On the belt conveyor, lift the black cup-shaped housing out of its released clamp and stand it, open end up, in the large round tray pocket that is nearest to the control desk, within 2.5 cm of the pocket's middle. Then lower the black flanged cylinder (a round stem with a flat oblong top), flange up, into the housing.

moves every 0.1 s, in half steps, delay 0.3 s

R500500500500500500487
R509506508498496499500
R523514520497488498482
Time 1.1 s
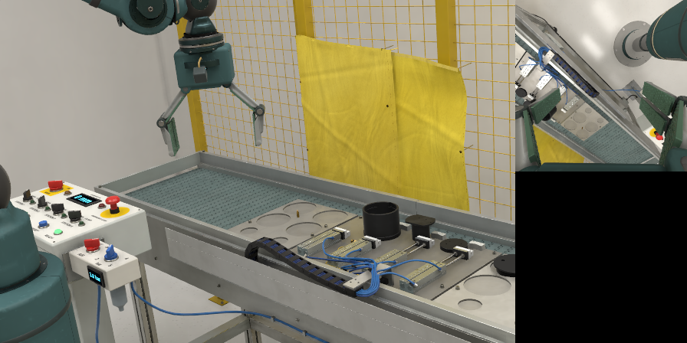C518 R465603618500600500400500506164e331453576

R542524534495478497500
R557532545492470493478
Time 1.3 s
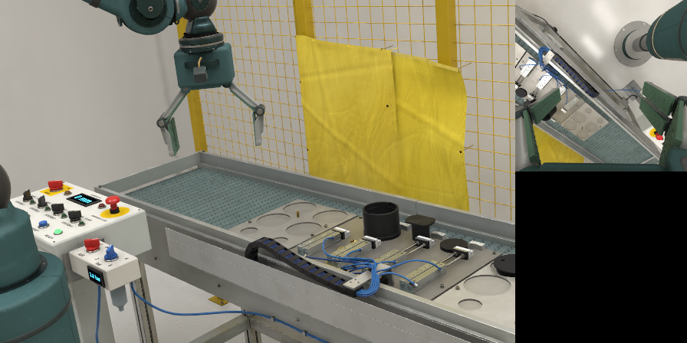C518 R465603618500600500400500505164e331453576

R564538554492466493500
R564538556492466493495
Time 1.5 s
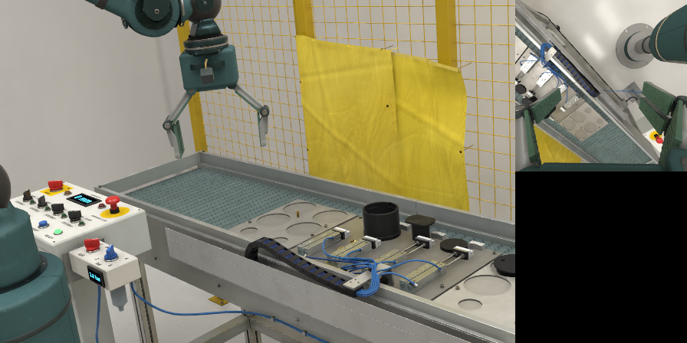C518 R468605621501600498400501499156e335452577

R567538556493466491500
R567538556493466491495
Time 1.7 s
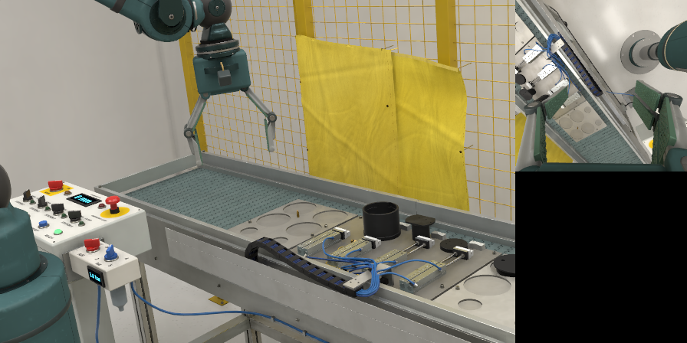C518 R475609626504600495401503487141e344451579

R566538553493466491500
R567538556493466491496
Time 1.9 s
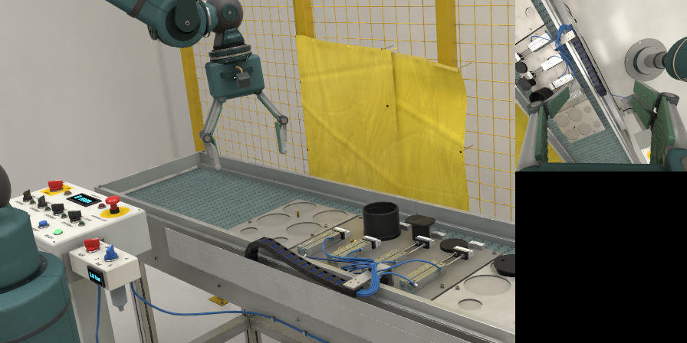C518 R482613633507599492404505473136e355451584

R565538555493466491500
R565538555493466491495
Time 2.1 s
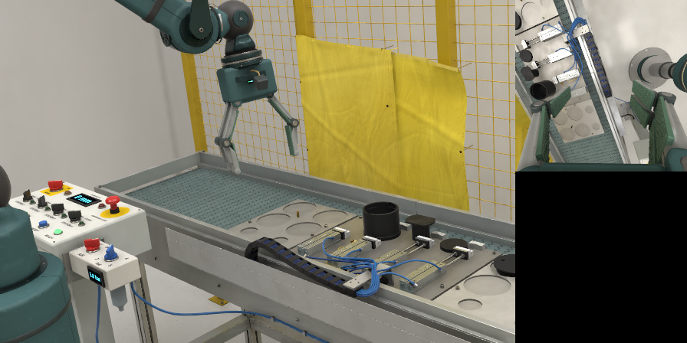C518 R490618639511599490408506460131e365452589

R565538555493466491500
R565536555493466491495
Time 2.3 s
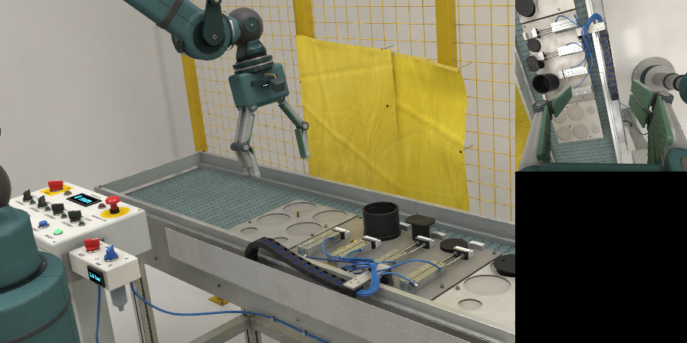C518 R497622645515598488415507448127e374454594

R565538555494466490500
R565538555494464490494
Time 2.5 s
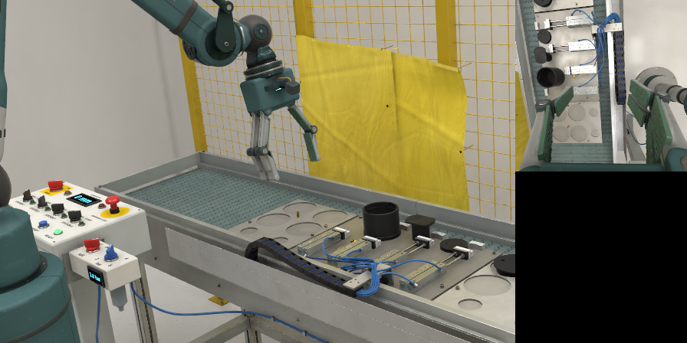C518 R505627651519597487422507437122e382456599

R565538555493464491500
R567538556493466491500
